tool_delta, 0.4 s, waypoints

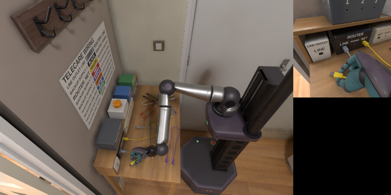R -148 1029 406, -44 81 -39, -67 -1 74, 3, tips 15 33 124, 16 59 125, 6 44 73, -10 40 65, -21 39 59. Base. Camera 1845, -5 73 68, 100 6 0

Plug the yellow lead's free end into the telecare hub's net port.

R500500500500500500497t501514496i502487495m500500495r500500495l500500496
